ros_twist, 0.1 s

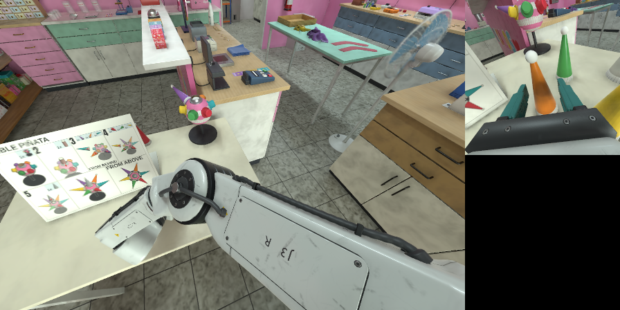R 847 283 841, 80 -51 -31, -53 -85 0, 59. Base. Head -20 52. Camera 513 170 1399, 58 -21 -79, -34 -94 0

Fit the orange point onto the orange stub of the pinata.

twist: {linear: {x: -0.002, y: 0.000, z: 0.004}, angular: {x: 0.00, y: 0.00, z: 0.00}}
gripper: {position: 0.019}
cmd_vel: {linear: {x: 0.000, y: 0.000}, angular: {z: 0.00}}
head: {pan: 0.00, tilt: 0.00}
